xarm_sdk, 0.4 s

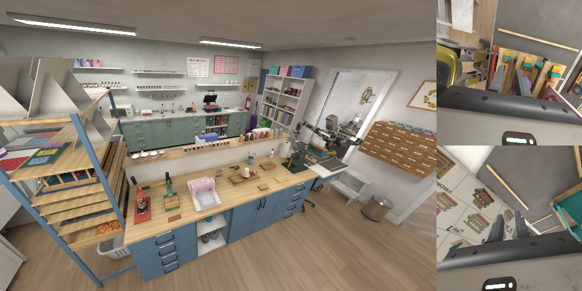R 557 -127 175, 13 23 -96, -94 34 -4, 24. L 239 233 199, -3 15 -99, 98 17 0, 24. Base. Camera 2382 1672 1199, -23 -84 -49, -97 24 5
right.set_servo_cartesian([556.8, -126.9, 175.1, -177.4, 15.1, -109.0])
right.set_gripper_position(182)
left.set_servo_cartesian([239.2, 232.9, 198.5, -179.9, -9.0, 100.0])
left.set_gripper_position(185)
base.move(0.0, 0.0, 0.0)

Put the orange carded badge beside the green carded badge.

right.set_servo_cartesian([557.0, -127.2, 174.8, -177.4, 15.1, -109.0])
left.set_servo_cartesian([313.8, 293.2, 201.7, -180.8, -6.6, 100.1])
base.move(0.0, -0.1, 0.0)
